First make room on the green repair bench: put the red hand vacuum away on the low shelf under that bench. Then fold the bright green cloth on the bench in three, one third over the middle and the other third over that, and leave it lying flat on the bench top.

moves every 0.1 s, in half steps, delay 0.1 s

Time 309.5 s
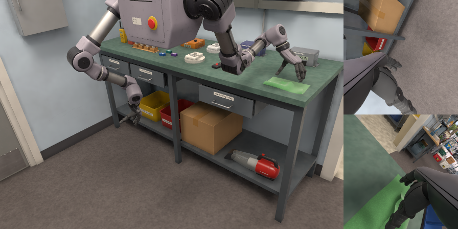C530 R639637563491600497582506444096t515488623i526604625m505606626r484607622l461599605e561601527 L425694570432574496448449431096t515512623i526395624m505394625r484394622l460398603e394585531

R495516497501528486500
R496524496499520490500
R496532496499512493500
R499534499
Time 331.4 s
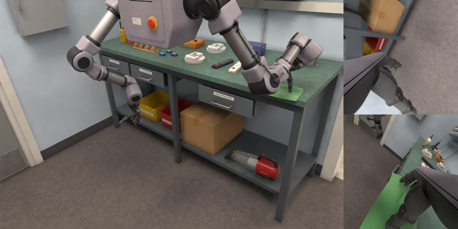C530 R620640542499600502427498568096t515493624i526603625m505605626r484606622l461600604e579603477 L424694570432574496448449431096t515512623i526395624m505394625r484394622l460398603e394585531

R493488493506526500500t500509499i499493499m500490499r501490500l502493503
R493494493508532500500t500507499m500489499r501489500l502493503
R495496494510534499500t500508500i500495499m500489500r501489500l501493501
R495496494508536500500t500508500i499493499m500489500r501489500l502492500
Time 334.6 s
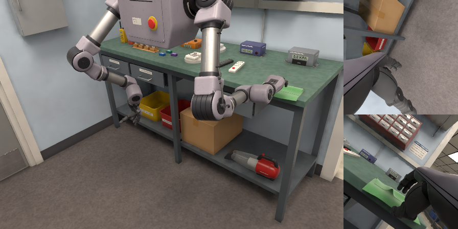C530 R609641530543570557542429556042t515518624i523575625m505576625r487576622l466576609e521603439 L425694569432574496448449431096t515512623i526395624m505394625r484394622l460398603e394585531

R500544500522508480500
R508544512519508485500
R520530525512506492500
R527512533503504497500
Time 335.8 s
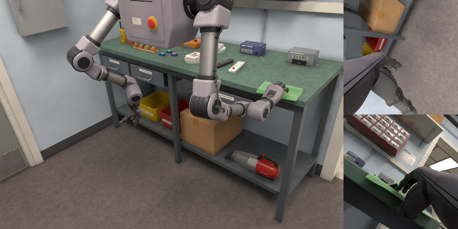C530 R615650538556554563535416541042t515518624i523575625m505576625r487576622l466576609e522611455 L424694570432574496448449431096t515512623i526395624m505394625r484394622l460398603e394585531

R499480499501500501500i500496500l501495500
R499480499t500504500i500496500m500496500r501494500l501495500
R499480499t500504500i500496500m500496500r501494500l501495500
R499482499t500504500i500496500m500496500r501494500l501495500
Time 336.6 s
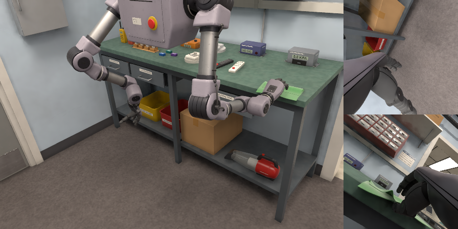C530 R615643538555554563536416541025t515526624i522566625m505567625r488562621l468565609e521610452 L424694570432574496448449431096t515512623i526395624m505394625r484394622l460398603e394585531

Rt500504500i500496500m500496500r500495500l501495500
Rt500504500i500496500m500494500r500494500l501495500
Rt500505500i500495500m500494500r500494500l501495500
Rt500505500i500495500m500495500r500495500l501495500
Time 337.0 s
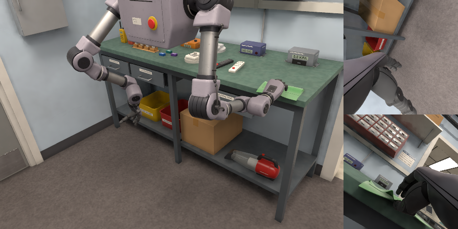C530 R615643538555554563536416540014t515532624i522560625m505560626r489555622l470557609e521610452 L425694570432574496448449431096t515512623i526395624m505394625r484394622l460398603e394585531

Rt500505500i500495500m500494500r501494500l501495500
Rt499500500i500495500m500494500r500495500l501495500
R501500501t500499500i500495500m500494500l501495500
Ri500495500m500494500
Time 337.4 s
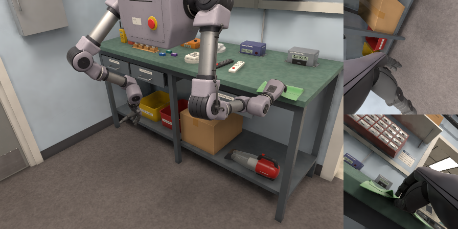C530 R615643538555554563536416541005t515535625i521555625m505554626r489549622l471552610e521610452 L424694569432574496448449431096t515512623i526395624m505394625r484394622l460398603e394585531

Ri500495500m500494500
Ri500494499
Rt500507499i500497499m500499499
Rt500511497i500496498m500499498
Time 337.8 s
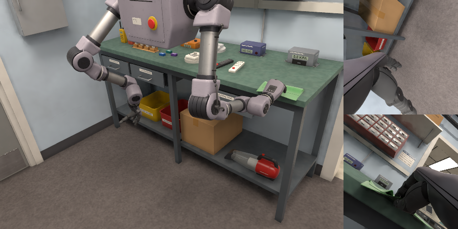C530 R615643538555554563536416540000t515534625i521550625m505548626r489547622l472549610e521610452 L424694570432574496448449431096t515512623i526395624m505394625r484394622l460398603e394585531

hold
hold
Rm500497499
R503498503499500501500
R504496504493500507500
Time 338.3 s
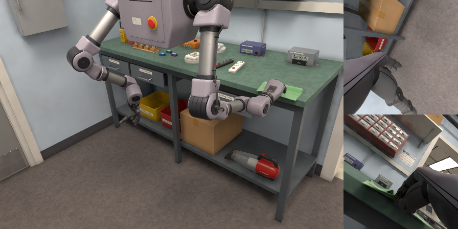C530 R615644538555554563536416541000t515536624i521549625m505549625r489547622l472549609e521610452 L424694569432574496448449431096t515512623i526395624m505394625r484394622l460398603e394585531

R505492506484498512500
R507490507478498517500
R507488507476496521500
R507490507476498521500t501509498
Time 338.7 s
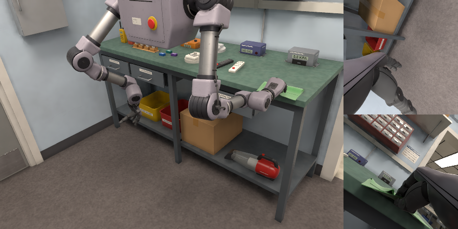C530 R615643538550565558542424549000t515537624i521549625m505549626r489547622l472549609e522609450 L424694569432574496448449431096t515512623i526395624m505394625r484394622l460398603e394585531

R508490506475500523500t501510497i500495498
R507492507475502523500t501511497m500496498
R507490507473502521500t501511496i499494498
R507492507472502523500
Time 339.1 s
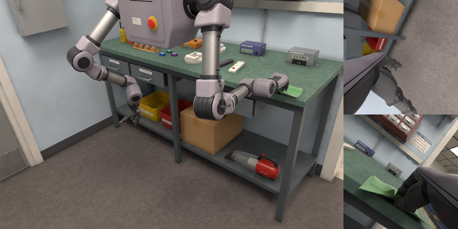C530 R616642539538581545553441561000t516538624i521550625m505549626r489547622l472549609e526609450 L424694570432574496448449431096t515512623i526395624m505394625r484394622l460398603e394585531

R507492507473502521500
R508494509473502521500
R508494509472502523500
R509494510473500524500
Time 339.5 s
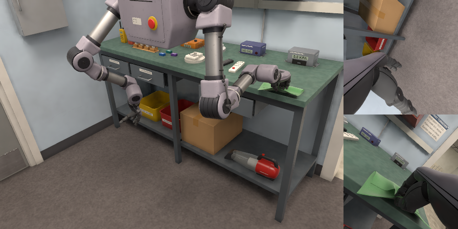C530 R617641540525593528561463570000t516538624i521550625m505549626r489547622l472549609e531612455 L424694569432574497448449431096t515512623i526395624m505394625r484394622l460398603e394585531

R509494510473500524500
R509496510473500524500
R508496512475500523500
R511496512473500521500
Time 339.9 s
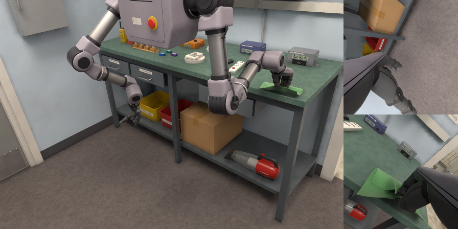C530 R619640541509599510566487574000t516538624i521550625m505549626r489547622l472549609e541614466 L425694570432574497448449431096t515512623i526395624m505394625r484394622l460398603e394585531

R511498512472500523500
R512498513473500524500
R512500513473500524500
R513500515473500524500
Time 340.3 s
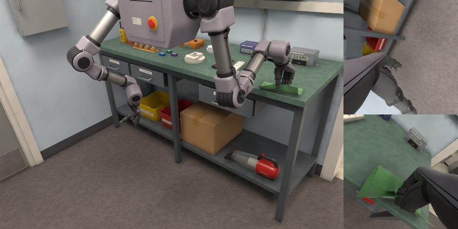C530 R620640543492599491566512574000t516538624i521550625m505549626r489547622l472549609e550615480 L425694570432574497448449431096t515512623i526395624m505394625r484394622l460398603e394585531

R513500515473500521500
R513500515473500521500
R513502515475500523500
R515504516475500523500
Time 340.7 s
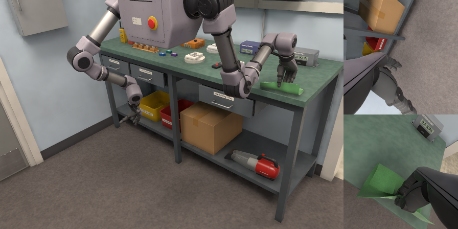C530 R622640545476593473562536570000t516539624i521550625m505549626r489547622l472549609e559612495 L425694570432574497448449431096t515512623i526395624m505394625r484394622l460398603e394585531

R516504518473500521500
R517504522473500521500
R520506525478500520500
R523508525485500513500
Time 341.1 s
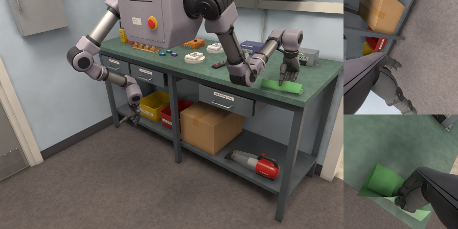C530 R625640548462581457554558561000t516539624i521550626m505549626r489547622l472549609e568606509 L424694570432574497448449431096t515512623i526395624m505394625r484394622l460398603e394585531

R521510524
R513508515
R505506506
hold
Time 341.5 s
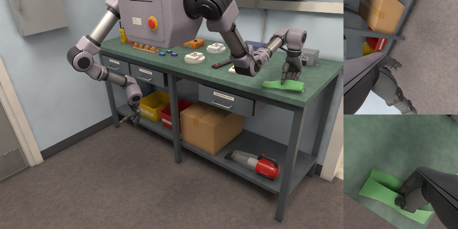C530 R628642553457576451550565557000t516539624i521550626m505549626r489547622l472549609e573600517 L425694570432574497448449431096t515512623i526395624m505394625r484394622l460398603e394585531

hold
hold
hold
hold
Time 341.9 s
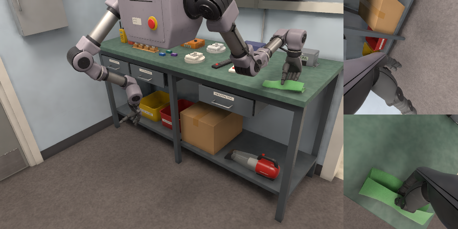C530 R629642553457576451551565557000t516539624i521550626m505549626r489547622l472549609e573600517 L424694570432574496448449431096t515512623i526395624m505394625r484394622l460398603e394585531

hold
R501488501
R504478504
R508472509
R511478515
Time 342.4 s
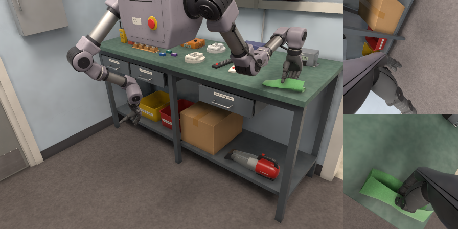C530 R629639554457576451551565557000t516539624i521550626m505549626r489547622l472549609e574599517 L424694570432574496448449431096t515512623i526395624m505394625r484394622l460398603e394585531

R513494518
R513508518
R508518512
R503522506
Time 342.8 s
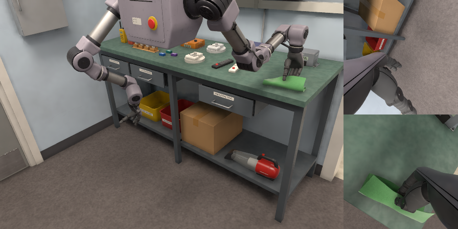C530 R632638557457576451551565557000t516539624i521550626m505549626r489547622l472549609e576596520 L425694570432574497448449431096t515512623i526395624m505394625r484394622l460398603e394585531

R501516501
hold
hold
hold
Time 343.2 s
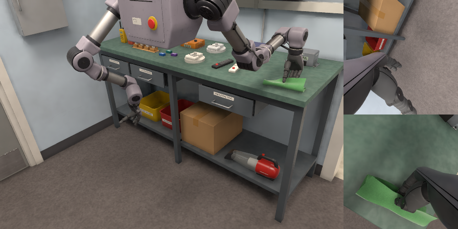C530 R632641557457576451551565557000t516539624i521550626m505549626r489547622l472549609e576596521 L425694570432574496448449431096t515512623i526395624m505394625r484394622l460398603e394585531

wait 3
Rt500508497i500496498m500499498r500502500l500502500
Rt500501499i500503499m500505499r499508500l499506500
Rt499495501i501509500m500510500r499511500l498512500
Rt499493501i501509500m500510500r499510500
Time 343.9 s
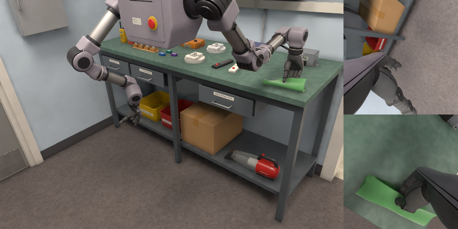C530 R632641557457576451551565557000t515539623i521553625m505552625r489552622l471552609e576596521 L425694570432574496448449431096t515512623i526395624m505394625r484394622l460398603e394585531

Ri501507500r499507500
Ri500503500m500503500l499503500
hold
Rt501500500
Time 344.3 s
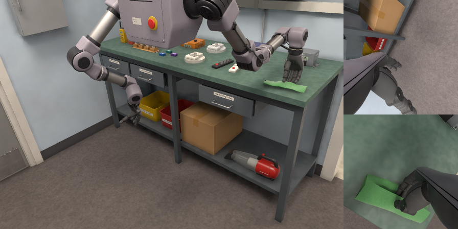C530 R632641557457576451551565557013t514533624i522561625m505561625r488561622l469561609e576596521 L425694570432574496448449431096t515512623i526395624m505394625r484394622l460398603e394585531

hold
hold
hold
hold
R511496512
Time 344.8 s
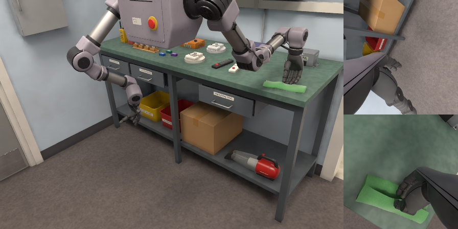C530 R632641557457576451551565557013t515533624i522561625m505561625r488561622l469562609e576596521 L425694570432574496448449431096t515512623i526395624m505394625r484394622l460398603e394585531

R523490525
R530482530
R527474527
R515464516503500497500
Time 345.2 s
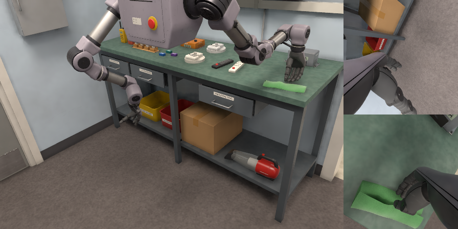C530 R636638562457576451551565557013t515533624i522561625m505561625r488561622l469562609e580591525 L425694570432574497448449431096t515512623i526395624m505394625r484394622l460398603e394585531

R504456507507500493500
R493466495515500487500
R487482485522500480500
R477496478525502477500
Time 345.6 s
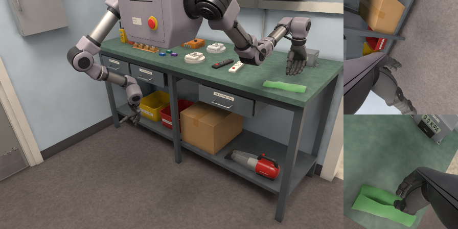C530 R637631563463582458555557561013t515533624i522561625m505561625r488561622l469562609e580591525 L425694570432574497448449431096t515512623i526395624m505394625r484394622l460398603e394585531

R474498475527502476500
R474500475527502476500
R474500475528502475500
R474502475527500476500
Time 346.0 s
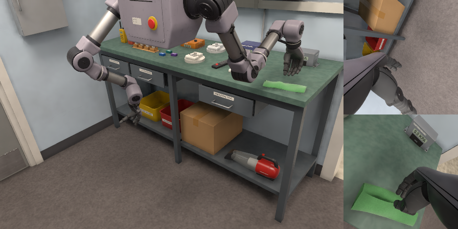C530 R633631559478594475564533569013t515533624i522561625m505561625r488561622l469562609e569604511 L425694570432574496448449431096t515512623i526395624m505394625r484394622l460398603e394585531

R473502476527500476500
R474500477527502476500
R474500477527502476500
R474502475528502475500
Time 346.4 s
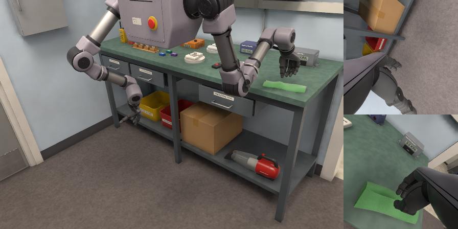C530 R628631555496600494568507573013t515533624i522561625m505561625r488561622l469562609e558612496 L425694570432574496448449431096t515512623i526395624m505394625r484394622l460398603e394585531

R474504475528502475500
R474504475527500476500
R477502478524500479500
R482502483521500484500
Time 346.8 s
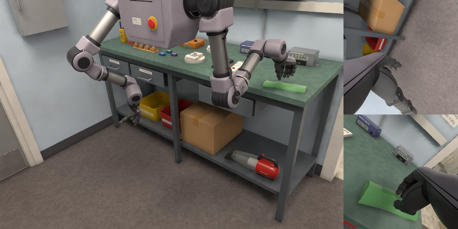C530 R624631550514598513567481571013t515533624i522561625m505561625r488561622l469562609e544616480 L424694570432574496448449431096t515512623i526395624m505394625r484394622l460398603e394585531

R489502491515500489500
R495502494
hold
hold
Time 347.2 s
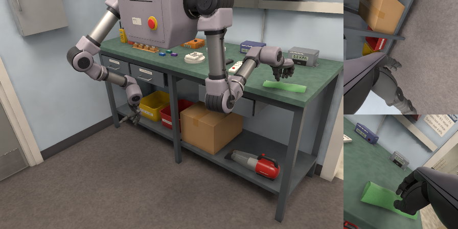C530 R622631549520596521566471569013t515533624i522561625m505561625r488561622l469562609e538616471 L424694570432574496448449431096t515512623i526395624m505394625r484394622l460398603e394585531

R501500501
R503500503
R512506508493494504500
R525512513485488511500
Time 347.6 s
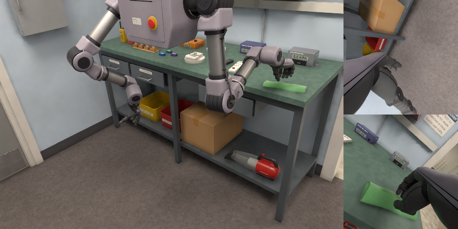C530 R622631549520596521566471569013t515533624i522561625m505561625r488561622l469562609e538616471 L424694570432574496448449431096t515512623i526395624m505394625r484394622l460398603e394585531

R537514518481484515500
R541514519479482516500
R537516518478480517500
R532518514479482516500
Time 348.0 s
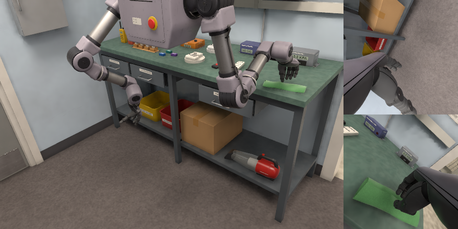C530 R629635552508599509559488580013t515533624i522561625m505561625r488561622l469562609e551615477 L425694570432574496448449431096t515512623i526395624m505394625r484394622l460398603e394585531

R525522513487488509500
R516530509494494505500
R508534506
R504530504
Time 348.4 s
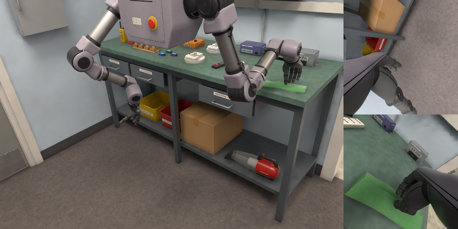C530 R633640554501600501553499585013t515533624i522561625m505561625r488561622l469562609e560612483 L424694570432574497448449431096t515512623i526395624m505394625r484394622l460398603e394585531

R501520504
hold
hold
Rt500501500
hold
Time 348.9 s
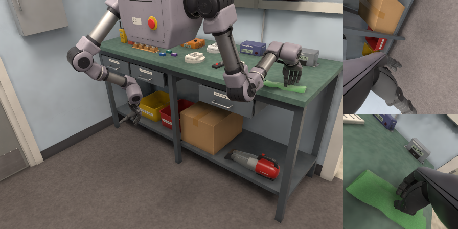C530 R634643555501600501553498585013t515533624i522561625m505561625r488561622l469562609e560613484 L425694570432574496448449431096t515512623i526395624m505394625r484394622l460398603e394585531

Rt500499500i500501500m500502500r500502500l500502500
R500502500494500503500t500498500i500502500
R501502501490500507500
R501502504491500505500t500497501l500501500
R503502503
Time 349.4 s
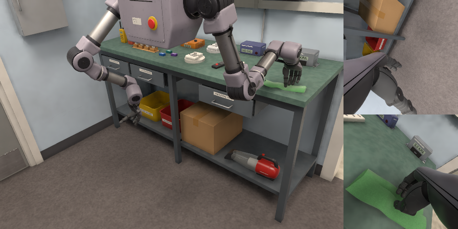C530 R634644555498600497553504585015t515532624i522563625m505562625r488563622l468564609e561612486 L425694570432574497448449431096t515512623i526395624m505394625r484394622l460398603e394585531

R503504503
R505504506
R505504509
R505504509
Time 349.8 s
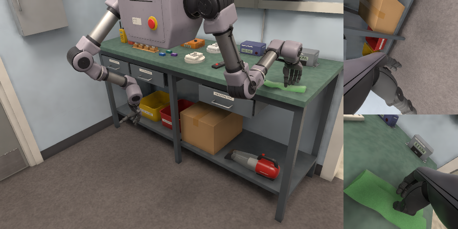C530 R635644556498600496553505585019t515529625i522563625m505562625r488563622l468564609e561612489 L425694570432574496448449431096t515512623i526395624m505394625r484394622l460398603e394585531

R505504512500500500500
R505504512t500503499
R505504512
R505502509t500504499
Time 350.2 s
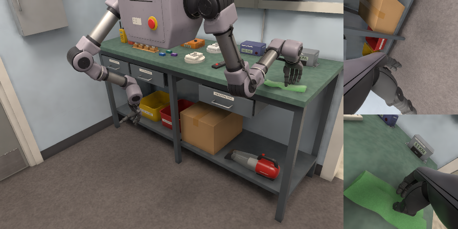C530 R636644558497600496553505585020t515528625i522563625m505563625r488563622l468564609e562611491 L425694570432574497448449431096t515512623i526395624m505394625r484394622l460398603e394585531

R503502506t500504499
Rt500504499
hold
Rt501503499
Rt501501500i500501500m500502500r500502500l500501500
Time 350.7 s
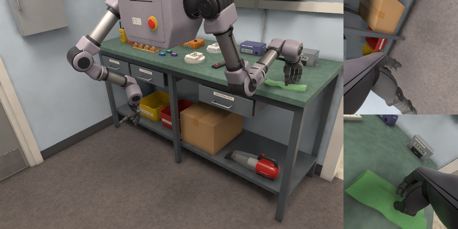C530 R636644559498600496553505585016t515531624i522563625m505563625r488563622l468564609e563611493 L425694570432574496448449431096t515512623i526395624m505394625r484394622l460398603e394585531

R500504500t501500500i500502500
Rl500501500
R499506499t500496500i500503500m500503500r500503500l499503500
R497506497t500497500i500501500m500501500r500501500l500501500
R495506494501500499500t500493500i500504500m500504500r500504500l499504500
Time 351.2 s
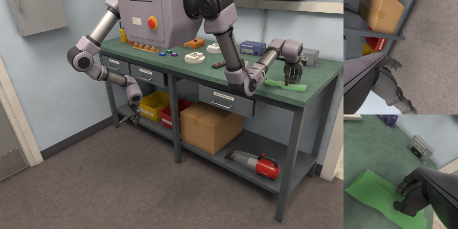C530 R636644559498600496553505585020t515530624i522565625m505566625r488566622l468566610e563611493 L425694570432574496448449431096t515512623i526395624m505394625r484394622l460398603e394585531

R495506491t500494501i500501500m500501500r500501500l500501500
R495506491503500500500t500490501i500504500m500504500r500504500l499504500
R495506491i500502500m500502500r500501500l500502500
R493506493501500499500t500487501i500505500m500505500r500505500l499505500
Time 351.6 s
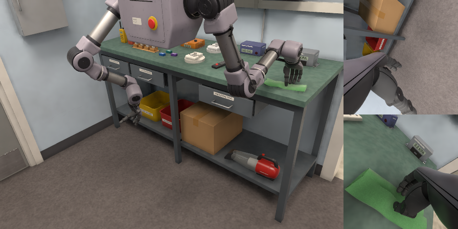C530 R636644558498600498553503585026t515527623i522568625m505569625r487569622l467569610e562612491 L425694570432574496448449431096t515512623i526395624m505394625r484394622l460398603e394585531

R493508493501500499500t500490501i500501500m500501500r500501500l500501500
R493508493501500499500t500487501i500504500m500504500r500504500l499504500
R493508490501500499500t500490501i500502500m500502500r500502500l500502500
R493508490t500487501i500505500m500505500r500505500l499505500
